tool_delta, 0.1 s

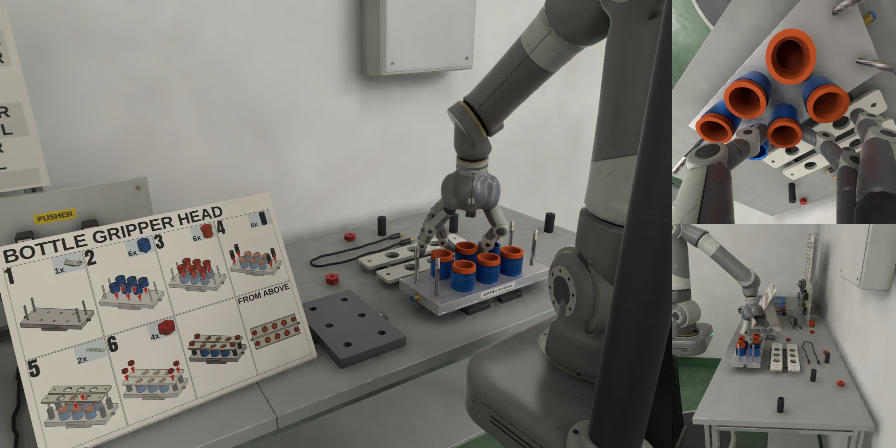R 259 425 964, 5 98 19, -96 -1 27, 40, tips 0 -32 175, 30 95 176, 0 31 177, -30 95 176. Base. Camera 524, -1 36 93, 100 4 0

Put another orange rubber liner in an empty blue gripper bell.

R500500501500500500504t500498500i500501499m500503500r500500500 B500500500
